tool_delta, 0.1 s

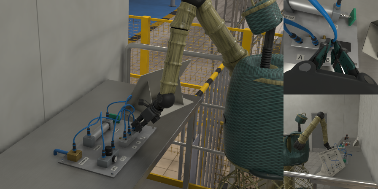R 5 962 1848, -55 77 32, 52 2 86, 13. Base. Camera 1036, 1 40 92, 100 -3 0

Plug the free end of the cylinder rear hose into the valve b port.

R493501509499497500487 B500500500
